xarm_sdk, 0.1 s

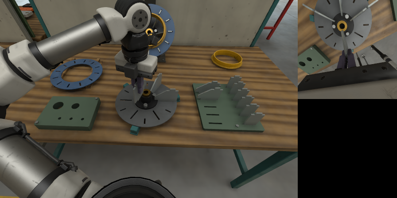R 599 -78 166, 0 0 -100, -59 -80 0, 5. Base. Camera 247 -21 500, 66 -18 -73, -26 -97 0
arm.set_servo_cartesian([599.1, -77.8, 166.5, -179.8, 0.0, -36.5])
arm.set_gripper_position(37)
base.move(0.0, 0.0, 0.0)

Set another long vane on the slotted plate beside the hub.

arm.set_servo_cartesian([593.2, -53.4, 157.5, -179.8, 0.0, -44.5])
arm.set_gripper_position(0)
